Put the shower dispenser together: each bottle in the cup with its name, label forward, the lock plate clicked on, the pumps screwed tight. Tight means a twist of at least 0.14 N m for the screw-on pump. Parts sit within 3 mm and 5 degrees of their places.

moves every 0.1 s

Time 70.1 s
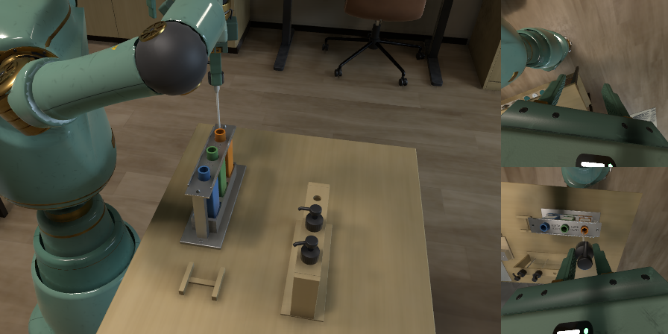C541 R484621461500600497482503598031e473573388 L445623547493599507570500572068e396555591

R500504501501500501500
R501509501
R501513500501500500500
R500516500
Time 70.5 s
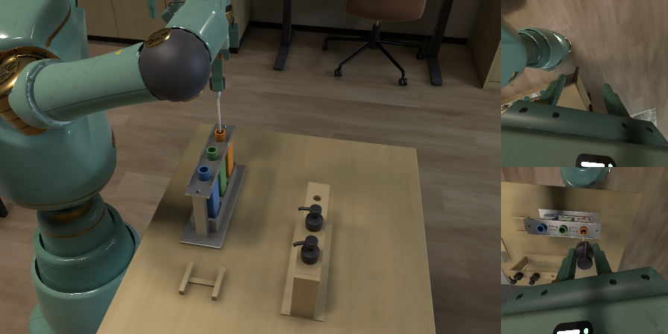C541 R485626462499600498482502598031e474575387 L445623547493599507570500572068e396555591

R499523500
R499530500
R500534500
R500535500
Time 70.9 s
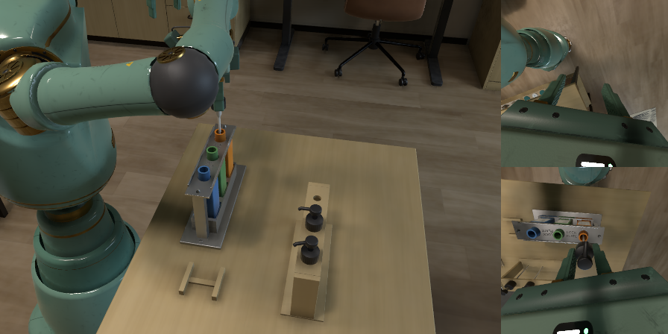C541 R485639462499600498482502598031e477582387 L445623547493599507570500572068e396555591

R500531500
R499526499
R499519500
R499513500
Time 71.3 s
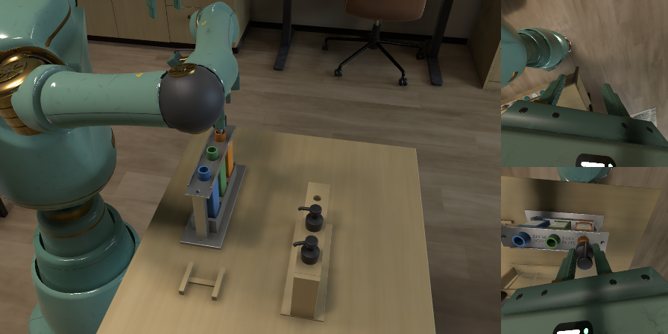C541 R485649462499600498482502598031e478588387 L445623547493599507570500572068e396555591

R499507500
R500503500
hold
hold
hold
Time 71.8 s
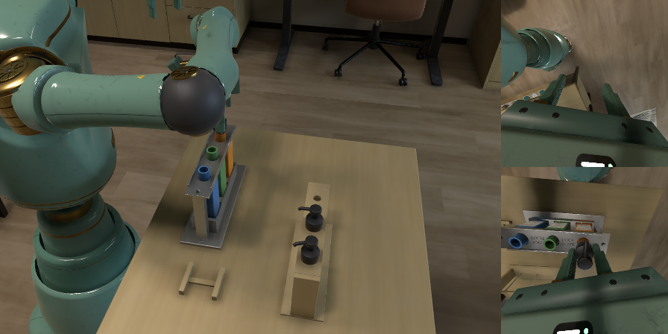C541 R485651462499600498482502598031e479589387 L445623547493599507570500572068e396555591

R500502499
R500504499
R500506499
R499507499
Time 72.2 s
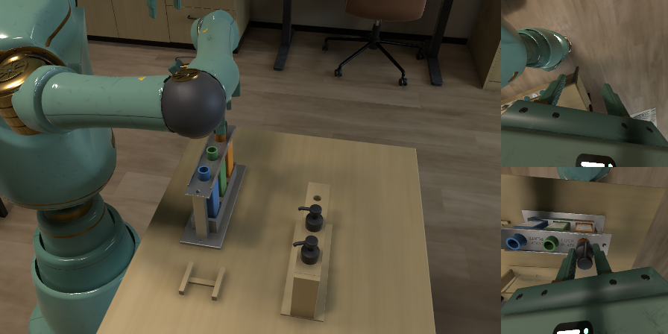C541 R485653461499600498482502598031e479590387 L445623547493599507570500572068e396555591

R499507499
R499509499
R500509499
R500509500500502500500
